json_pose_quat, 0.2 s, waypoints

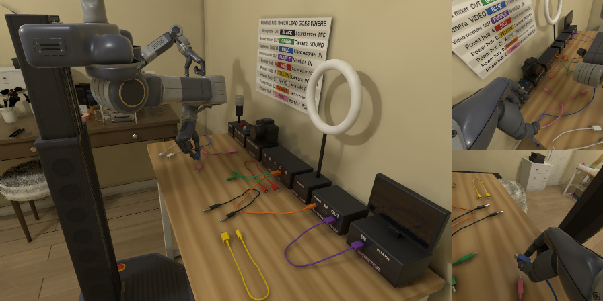R 303 74 84, 26 -27 -93, -72 -69 0, 0, tips 19 35 124, 16 56 125, 6 45 63, -10 43 56, -22 42 50. L 378 414 322, -17 -29 -94, -87 50 0, 32, tips 15 -14 124, 15 -79 125, 6 -43 75, -10 -40 66, -21 -39 59. Base. Camera 131 -900 567, 27 87 -43, 96 -29 0
{"right": {"position": [0.303, 0.074, 0.084], "rotation": [0.075, 0.903, -0.384, 0.178], "gripper": 0.000, "thumb": [0.019, 0.035, 0.124], "index": [0.016, 0.056, 0.125], "middle": [0.006, 0.045, 0.063], "ring": [-0.010, 0.043, 0.056], "little": [-0.022, 0.042, 0.050]}, "left": {"position": [0.378, 0.414, 0.322], "rotation": [0.150, 0.493, -0.853, 0.085], "gripper": 0.032, "thumb": [0.015, -0.014, 0.124], "index": [0.015, -0.079, 0.125], "middle": [0.006, -0.043, 0.075], "ring": [-0.010, -0.040, 0.066], "little": [-0.021, -0.039, 0.059]}, "base": [0.000, 0.000, 0.000]}

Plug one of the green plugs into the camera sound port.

{"right": {"position": [0.289, 0.048, 0.083], "rotation": [0.090, 0.871, -0.453, 0.167], "thumb": [0.022, 0.071, 0.105], "index": [0.024, 0.018, 0.102], "ring": [-0.010, 0.043, 0.055], "little": [-0.022, 0.042, 0.051]}, "left": {"middle": [0.006, -0.044, 0.074]}}
